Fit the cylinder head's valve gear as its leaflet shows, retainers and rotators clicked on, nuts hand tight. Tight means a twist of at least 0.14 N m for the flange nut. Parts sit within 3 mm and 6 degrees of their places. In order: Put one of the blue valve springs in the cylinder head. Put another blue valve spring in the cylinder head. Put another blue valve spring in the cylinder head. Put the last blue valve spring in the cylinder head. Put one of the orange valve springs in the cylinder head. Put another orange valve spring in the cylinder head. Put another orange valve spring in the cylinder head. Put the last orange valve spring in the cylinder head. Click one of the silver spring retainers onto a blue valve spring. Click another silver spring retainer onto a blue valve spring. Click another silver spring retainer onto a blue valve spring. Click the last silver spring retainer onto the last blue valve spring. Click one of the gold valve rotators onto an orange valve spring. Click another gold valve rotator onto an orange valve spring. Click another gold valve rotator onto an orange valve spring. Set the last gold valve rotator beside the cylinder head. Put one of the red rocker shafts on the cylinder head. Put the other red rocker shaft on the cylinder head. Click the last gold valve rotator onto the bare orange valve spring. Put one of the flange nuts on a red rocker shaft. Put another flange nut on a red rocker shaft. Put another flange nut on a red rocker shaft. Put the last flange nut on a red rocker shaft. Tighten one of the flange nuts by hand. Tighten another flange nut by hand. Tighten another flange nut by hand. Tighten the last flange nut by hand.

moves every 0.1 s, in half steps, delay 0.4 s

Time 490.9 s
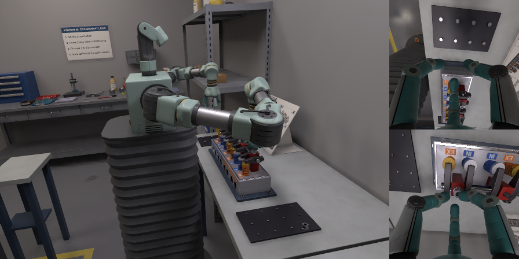C520 R556604482499600499521501598023t500481645i517510645m484511646e542558414 L521600613499600500572501570038t500527647i524486647m477487647e463548653

R526522428500458500500m499500500
R524528433500458500500
R524534433500456500500
R524536433500456500500
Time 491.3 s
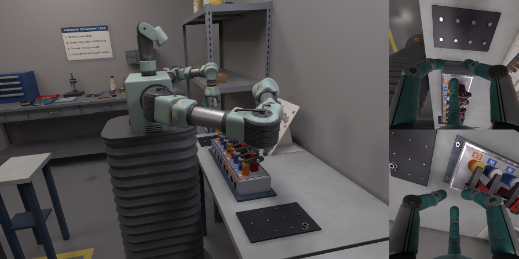C520 R561605468499600499494501600032t500476647i521512647m480512646e536556403 L520599613499600500572501570038t500527647i524486647m477487647e463548653

R524538433499458498500
R523538434499458498500
R524538433499458498500
R526536434500456500500t500501500i499500500
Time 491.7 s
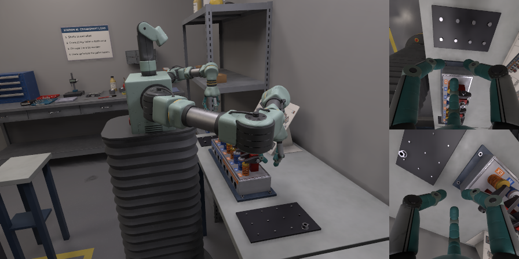C520 R566611456499600499468500595032t500476647i521512647m479512646e529556396 L520599613499600500572501570038t500527647i524486647m477487647e463548653

R524536435500458500500m501499500
R523538437500458500500
R521540435502458499500
R521542435500456497500
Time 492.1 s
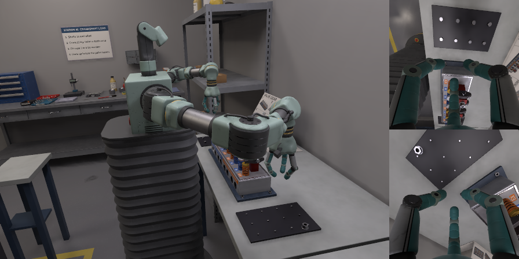C520 R571618444499600499444501583032t500476647i521512647m479512646e525557391 L520599613499600500572501570038t500527647i524486647m477487647e463548653

R520544436499458498500
R519544442499458498500
R519546442500458500500
R519546442500458500500
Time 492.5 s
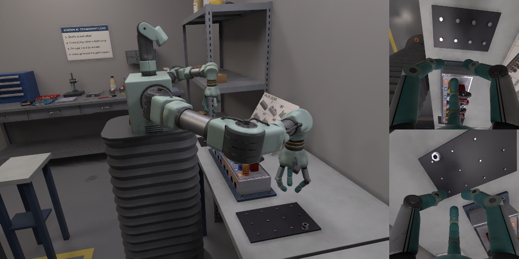C520 R575626433500600499424500565030t500477647i520512647m480512646e521558388 L520599613499600500572501570038t500527647i524486647m477487647e463548653

R519542448500462500500
R515536456499468498500
R509520474
hold
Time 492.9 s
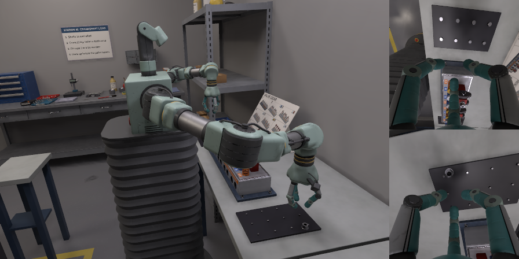C520 R579634422500600499410500543030t500477647i520512647m480512646e520560387 L520599613499600500572501570038t500527647i524486647m477487647e463548653

hold
hold
hold
hold
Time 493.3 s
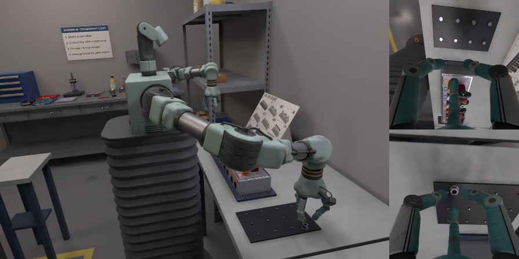C520 R581639416500600499405500530030t500477647i520512647m480512646e520562387 L520599612499600500572501570038t500527647i524486647m477487647e463548653

hold
R496496501500498500500
hold
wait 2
R498514501t500501500i499499500
